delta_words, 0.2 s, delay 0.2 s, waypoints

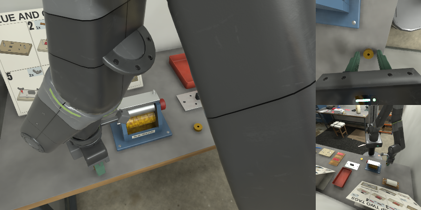R -146 513 275, 0 100 0, 54 0 -84, 42. Base. Camera 535, 2 72 69, 100 -2 0

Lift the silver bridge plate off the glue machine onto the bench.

R right 2 up 49 away 1 tipaway 0 open 6 B500500500
